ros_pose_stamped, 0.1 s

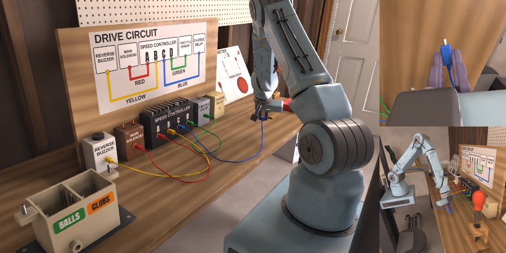R 436 -424 77, 17 -38 -91, -91 -40 0, 13. Camera -63 600 523, 60 -69 -41, -75 -66 0
pose: {position: {x: 0.4362, y: -0.4242, z: 0.0774}, orientation: {x: 0.818, y: -0.533, z: 0.180, w: 0.118}}
gripper: {position: 0.0127}

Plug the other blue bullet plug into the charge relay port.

pose: {position: {x: 0.4691, y: -0.4270, z: 0.0854}, orientation: {x: 0.873, y: -0.437, z: 0.192, w: 0.097}}
gripper: {position: 0.0000}
